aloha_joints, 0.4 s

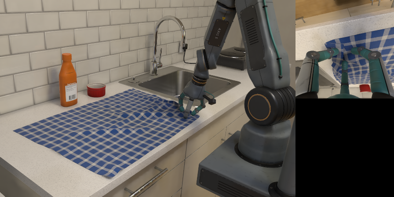R joints 20 20 143 38 4 -109, 404 -113 927, 25 -5 -97, 63 77 12, 38, tips 0 -26 144, 24 13 145, -25 14 146. Torso joints 536. Camera -139 882 1412, 56 -74 -36, -78 -62 5
[0.346, 0.346, 2.489, 0.657, 0.072, -1.904, 0.27, 0.000, -0.026, 0.144, 0.024, 0.013, 0.145, -0.025, 0.014, 0.146, 0.536]

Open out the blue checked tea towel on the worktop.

[0.364, 0.355, 2.466, 0.598, 0.097, -1.872, 0.56, 0.000, -0.059, 0.147, 0.044, 0.024, 0.147, -0.032, 0.018, 0.146, 0.535]
